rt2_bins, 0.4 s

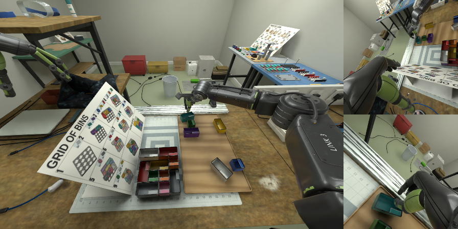R 630 -117 77, 0 0 -100, 98 19 0, 3, tips 15 34 124, 16 60 125, 6 43 74, -10 41 66, -21 39 59. L 396 337 387, 0 0 -100, -69 72 0, 96, tips 15 12 123, 21 -106 124, 4 -106 125, -13 -107 122, -28 -104 102. Base. Camera 106 -2 541, 72 -3 -69, -4 -100 0

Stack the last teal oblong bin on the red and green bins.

0 128 130 110 128 128 128 246 128 128 128 128 128 128 128 128 128 128 128 128 128 128 128 128 128 128 128 128 128 0 128 128 128 128 128 128 128 128 128 128 128 128 128 128 128 128 128 128
